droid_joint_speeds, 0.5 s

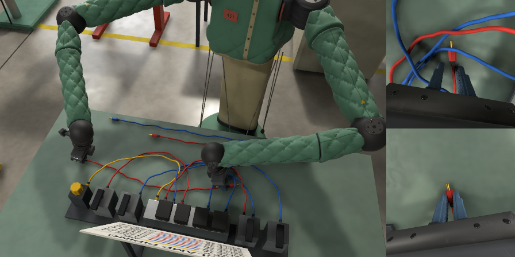R joints 79 51 -97 90 -111 81 -59, 839 -409 874, 6 -25 -97, -97 -23 0, 12. L joints 76 39 -97 106 -107 93 -6, 706 168 874, -7 25 -96, 97 26 0, 27. Torso joints 754. Base. Camera 1284 293 1991, -55 -25 -79, -41 91 0

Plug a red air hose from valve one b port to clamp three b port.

[0.00, 0.00, 0.00, 0.00, 0.00, 0.00, 0.00, 1.00, 0.00, 0.07, 0.00, 0.04, -0.01, -0.01, -0.02, 0.76, 0.000, 0.000, 0.000, 0.000]
